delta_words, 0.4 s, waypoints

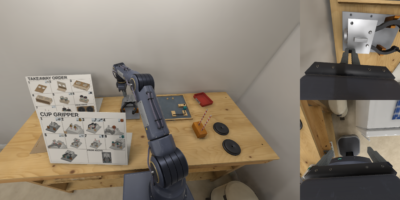R 406 432 -90, 0 100 0, 11 0 -99, 110. L -196 604 666, 0 100 -1, 1 -1 -100, 9. Base. Head 84 45. Camera 686, 0 71 71, 100 0 0

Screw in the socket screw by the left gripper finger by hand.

R right 0 L up 1 tipaway 0 open 8 B500500500 E498500
